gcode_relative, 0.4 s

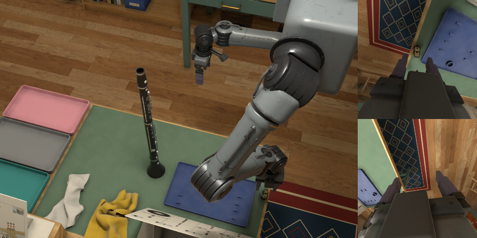R 386 -219 210, 0 0 -100, 0 -100 0, 94. L 29 165 102, 0 0 -100, 98 17 0, 50. Base. Camera 53 967 1592, 21 -55 -81, -95 -31 -4

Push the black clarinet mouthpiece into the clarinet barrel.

T2 G91 G1 X-0.4 Y0.1 Z-54.2 A0.0 B0.0 C0.0 S10.4
